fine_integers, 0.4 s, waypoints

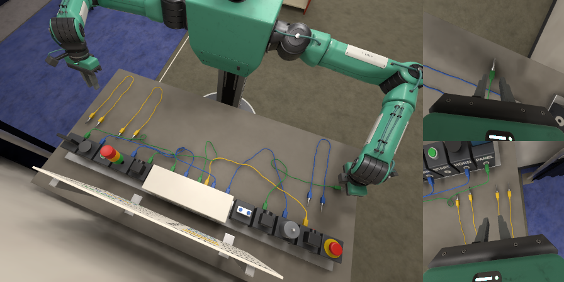R 471 -444 192, 25 1 -97, 0 -100 -1, 21. L 450 635 63, -5 26 -97, 98 22 1, 28. Base. Camera 784 187 819, -38 -13 -91, -37 93 2
47127,-44388,19151,-31090,17,-3978,2098,45003,63505,6302,-18259,-22892,-2507,2789,0,0,0

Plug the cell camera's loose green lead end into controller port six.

47123,-44373,19158,-31090,16,-3976,2098,44693,63745,1793,-18464,-22736,-2521,2789,19,2,-4
